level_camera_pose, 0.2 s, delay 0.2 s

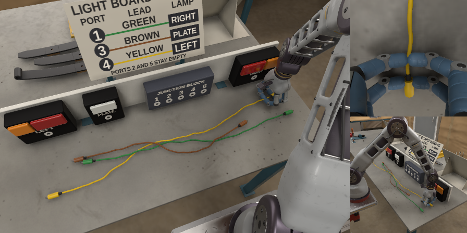R 384 742 532, 2 100 1, -45 0 89, 0, tips 18 -8 130, 18 7 130, -18 12 128, -18 -12 129. Base. Camera 739, 2 86 51, 100 -2 0
R596686383502600501455500589000t500500500i500500500m500500500r500500500 B500500500

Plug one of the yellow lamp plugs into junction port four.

R584677377502600501438500578000t500514490i500478483m500479487r500521487
